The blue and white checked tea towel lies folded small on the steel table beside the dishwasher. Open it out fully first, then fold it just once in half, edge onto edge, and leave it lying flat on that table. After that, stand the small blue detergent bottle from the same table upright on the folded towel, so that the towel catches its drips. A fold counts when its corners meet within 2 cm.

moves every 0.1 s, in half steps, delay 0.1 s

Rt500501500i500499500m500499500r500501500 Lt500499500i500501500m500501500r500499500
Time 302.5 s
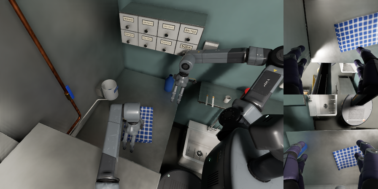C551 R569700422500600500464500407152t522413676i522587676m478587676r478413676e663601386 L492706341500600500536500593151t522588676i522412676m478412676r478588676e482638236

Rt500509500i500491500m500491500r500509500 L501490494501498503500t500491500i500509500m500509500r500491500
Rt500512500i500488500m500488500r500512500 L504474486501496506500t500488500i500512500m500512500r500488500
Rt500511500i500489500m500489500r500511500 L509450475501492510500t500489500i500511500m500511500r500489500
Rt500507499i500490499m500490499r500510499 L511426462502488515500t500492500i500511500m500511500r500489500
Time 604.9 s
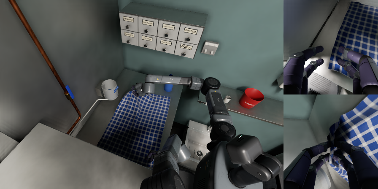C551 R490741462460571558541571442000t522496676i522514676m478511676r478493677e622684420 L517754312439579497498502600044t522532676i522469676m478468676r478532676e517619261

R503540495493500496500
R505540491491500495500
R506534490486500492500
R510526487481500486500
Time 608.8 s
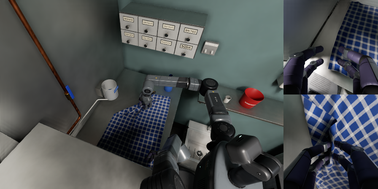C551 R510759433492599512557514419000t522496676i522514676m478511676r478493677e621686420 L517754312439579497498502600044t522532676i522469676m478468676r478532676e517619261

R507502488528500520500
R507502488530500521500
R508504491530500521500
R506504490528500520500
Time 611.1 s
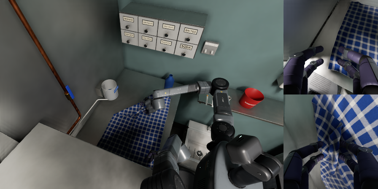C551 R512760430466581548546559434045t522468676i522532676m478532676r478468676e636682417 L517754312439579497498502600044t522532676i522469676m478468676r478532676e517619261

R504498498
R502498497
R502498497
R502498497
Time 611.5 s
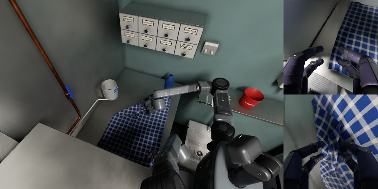C551 R512759430466581548546559434045t522468676i522532676m478532676r478468676e636682417 L517754312439579497498502600044t522532676i522469676m478468676r478532676e517619261

R503496495
R505492491497500498500
R508486486495500497500
R513482480491500495500
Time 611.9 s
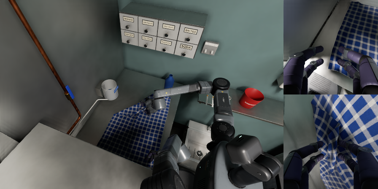C551 R514758428467582547547557432045t522468676i522532676m478532676r478468676e637681417 L517754312439579497498502600044t522532676i522469676m478468676r478532676e517619261

R514478478489500491500
R510476483486500489500
R506478490482500487500
R501480498476500483500
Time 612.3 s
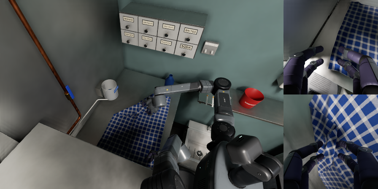C551 R516753424473588539550547428045t522468676i522532676m478532676r478468676e638681417 L517754312439579497498502600044t522532676i522469676m478468676r478532676e517619261

R497480505471500482500
R494482510469500481500
R493484507470500479500
R493482507470500479500
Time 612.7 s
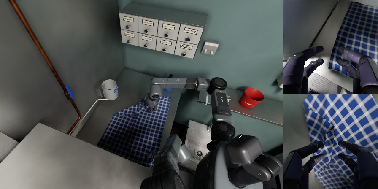C551 R516750424487597519556523420045t522468676i522532676m478532676r478468676e632682418 L517754312439579497498502600044t522532676i522469676m478468676r478532676e517619261

R493484507474500482500e456504510
R496488507481500486500e465502507
R498492503488500493500e479502504
R500498500495500497500e492500502
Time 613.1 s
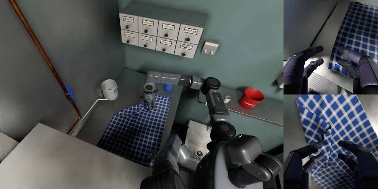C551 R515747425499600501557501418045t522468676i522532676m478532676r478468676e623684420 L517754312439579497498502600044t522532676i522469676m478468676r478532676e517619261

hold
hold
R500500500
R499500502500504500500t500505500i500495500m500495500r500505500
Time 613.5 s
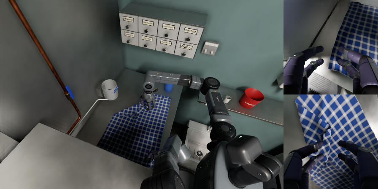C551 R516746425500600500557500418045t522468676i522532676m478532676r478468676e622684420 L517754312439579497498502600044t522532676i522469676m478468676r478532676e517619260

R498502503501514503500t500505499i500492498m500492498r500508498
R499504506502526508500t500501500i500499500m500498500r500501500
R498506511504542512500t500504499i500494498m500494498r500506498
R498506515504556517500t500511497i500484495m500484495r500516495
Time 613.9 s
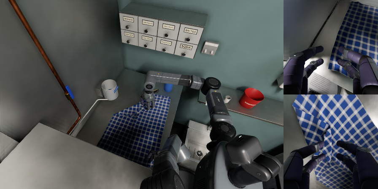C551 R515747426496600501544503410036t522472676i522527675m478527676r478473675e623683420 L517754312439579497498502600044t522532676i522469676m478468676r478532676e517619261

R495508516503560518500t500501500i500499500m500499500r500501500
R494508517504560517500i500505502m500505502r500495502
R494508517506562518500t500494502
R495508516505562519500
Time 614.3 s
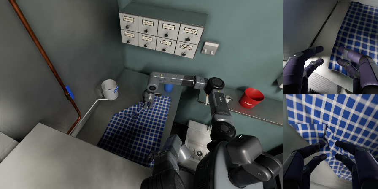C551 R513749431485599509499508400031t522475675i522524675m478524675r478476675e628683419 L517754312439579497498502600044t522532676i522469676m478468676r478532676e517619261

R496510514503560518500
R495510516504560517500
R494508517504562517500m500501500
R492508516506562518500
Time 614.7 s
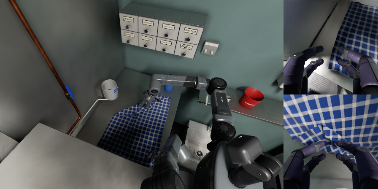C551 R512751435478595522447507416034t522473676i522526676m478526676r478474676e632682419 L517754312439579497498502600044t522532676i522469676m478468676r478532676e517619261

R493510515506560518500
R494508513504554517500
R496506510502542513500
R496504507502528508500
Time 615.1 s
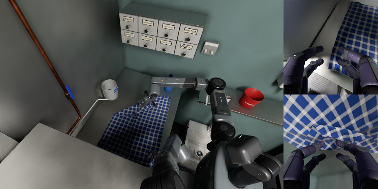C551 R511753438478592533419502441034t522473676i522526676m478527676r478474676e631683419 L517754312439579497498502600044t522532676i522469676m478468676r478532676e517619261

hold
R498498499500502500500
R501498498
R501500498500500500500
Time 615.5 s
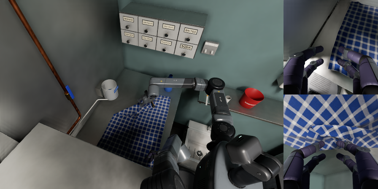C551 R510753439479591535414500449034t522473676i522526676m478527676r478474676e630683419 L517754312439579497498502600044t522532676i522469676m478468676r478532676e517619261

R500500500
R500504500
R500516500
R499528497
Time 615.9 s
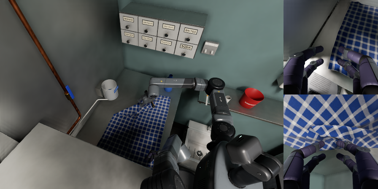C551 R510755439479591535414500449034t522473676i522526676m478527676r478474676e629683419 L517754312439579497498502600044t522532676i522469676m478468676r478532676e517619261

R499534497
R501532498
R500522500
R500512500
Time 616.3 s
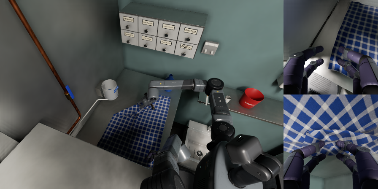C551 R510761439479591535414500449034t522473676i522526676m478527676r478474676e629684419 L517754312439579497498502600044t522532676i522469676m478468676r478532676e517619261

R501506498
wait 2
Rt500501500i500499500m500499500r500501500
Rt500505500i500496500m500495500r500504500
hold
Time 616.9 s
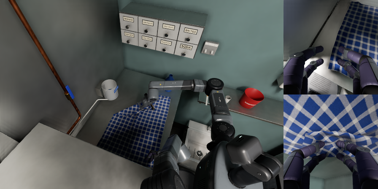C551 R510762439479591535414500449033t522474676i522526676m478526676r478474676e629685419 L517754312439579497498502600044t522532676i522469676m478468676r478532676e517619261

Rt500505500i500496500m500495500r500504500
Rt500505500i500496500m500495500r500504500
Rt500505500i500496500m500495500r500504500
Rt500505500i500496500m500495500r500504500
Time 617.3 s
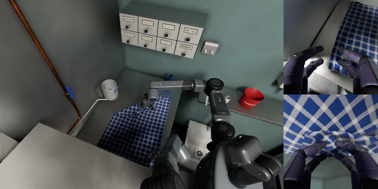C551 R510762439479591535414500449022t522481676i522521675m478520676r478479676e629685419 L517754312439579497498502600044t522532676i522469676m478468676r478532676e517619261

Rt500505500i500496500m500495500r500504500
Rt500505500i500496500m500495500r500504500
Rt500505500i500496500m500495500r500504500
Rt500505500i500496500m500495500r500504500
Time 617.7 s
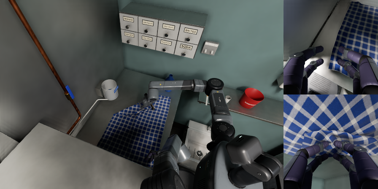C551 R510762439479591535414500449012t522487676i522518676m478514676r478484676e629685419 L517754312439579497498502600044t522532676i522469676m478468676r478532676e517619261

Rt500505500i500496500m500495500r500504500
Rt500505500i500496500m500495500r500504500
Rt500506500i500495500m500495500r500504500
Rt500506500i500495500m500495500r500504500
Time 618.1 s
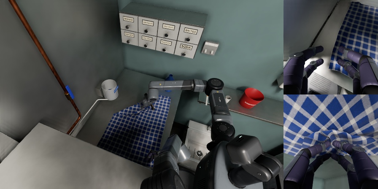C551 R510762439479591535414500449005t522492676i522515676m478509676r478488676e629685419 L517754312439579497498502600044t522532676i522469676m478468676r478532676e517619261

Rt500506499i500495500m500495500r500505500
Rt500503499i500499500m500495500r500505500
Ri500499499m500495499r500506499
Rr500508499
Rt500505498i500494498m500493497r500506497
Rt500514493i500481492m500480489r500519490
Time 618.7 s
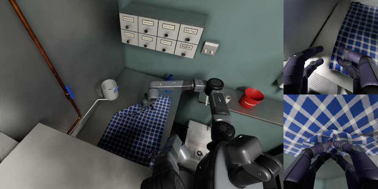C551 R510762439479591535414500449000t522496677i522515676m478506677r478492677e629685419 L517754312439579497498502600044t522532676i522469676m478468676r478532676e517619261

Rt500522488i500469485m500468481r500530482
Rt500525485i500463480m500463476r500536478
hold
Rm500464477
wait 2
R499492506
R494480513
R487464520
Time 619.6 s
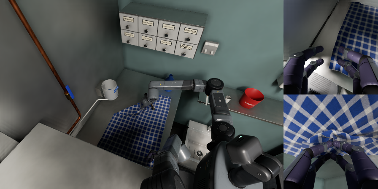C551 R510761440479591535414500449000t522496676i522515676m478505677r478492676e628684419 L517754312439579497498502600044t522532676i522469676m478468676r478532676e517619261

R480452528
R471452539502500501500
R461460551503500502500e470496507
R451476564504500505500
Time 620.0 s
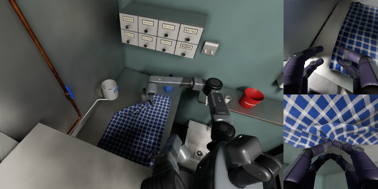C551 R506752446479591535414500449000t522496676i522515676m478505677r478492676e625684420 L517754312439579497498502600044t522532676i522469676m478468676r478532676e517619261

R440486574507500507500
R438494577507500507500
R437492579506498509500
R443498573506498509500
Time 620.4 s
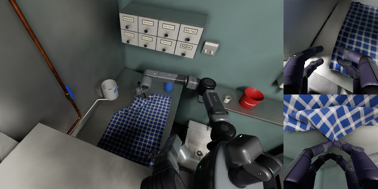C551 R491748464475589538414498448000t522496676i522515676m478505677r478492676e611686421 L517754312439579497498502600044t522532676i522469676m478468676r478532676e517619261

R450506566506500506500
R456516555e445504497
R462522547503500502500
R465524542
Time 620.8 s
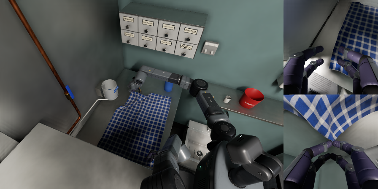C551 R480750477472587540415497448000t522496676i522515676m478505677r478492676e599688420 L517754312439579497498502600044t522532676i522469676m478468676r478532676e517619261

R468528541
R469528539
R470528538
R475522529
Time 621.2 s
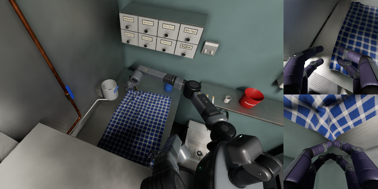C551 R474755486472587540415497448000t522496676i522515676m478505677r478492676e590690418 L517754312439579497498502600044t522532676i522469676m478468676r478532676e517619261

R484514518
R493506507
R499502502
hold
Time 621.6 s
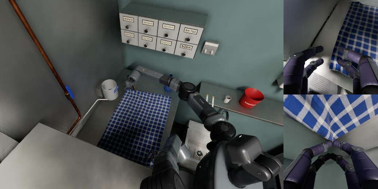C551 R470758490472587541415497448000t522496676i522515676m478505677r478492676e583692416 L517754312439579497498502600044t522532676i522469676m478468676r478532676e517619261

hold
R498502503
R495506509
R491510511
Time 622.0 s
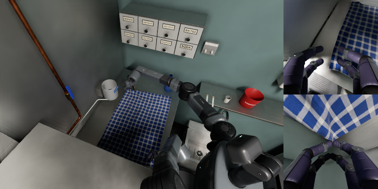C551 R470759491472587541415497448000t522496676i522515676m478505677r478492676e583692416 L517754312439579497498502600044t522532676i522469676m478468676r478532676e517619261

R489510514
R490508513
R492506509
R497504505
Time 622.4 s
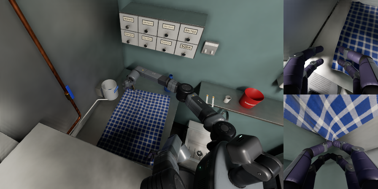C551 R467761494472587541415497448000t522496676i522515676m478505677r478492676e577693413 L517754312439579497498502600044t522532676i522469676m478468676r478532676e517619261

hold
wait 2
Rt500521487i500467482m500468480r500531481
Rt500504494i500484491m500488490r500513491
Rt500483499i500506498m500514498r500488498
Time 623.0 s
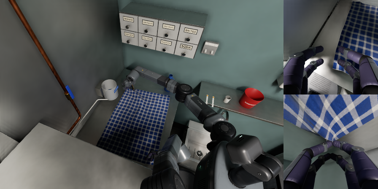C551 R467761494472587541415497448000t522496676i522515676m478505677r478492676e577693413 L517754312439579497498502600044t522532676i522469676m478468676r478532676e517619261

Rt500476500i500517500m500524500r500478500
Rt500474502i500522503m500524502r500478502
R500498500t500487501i500513502
Rt500497500m500506500
